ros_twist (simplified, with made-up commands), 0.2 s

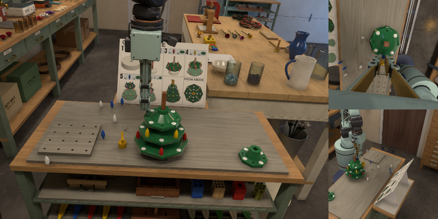R 430 -354 201, 0 0 -100, -100 -1 0, 13. Camera -282 -390 613, 85 -3 -52, 0 -100 6

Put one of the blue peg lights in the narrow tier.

twist: {linear: {x: -0.003, y: 0.000, z: -0.031}, angular: {x: 0.00, y: 0.00, z: 0.00}}
gripper: {position: 0.009}
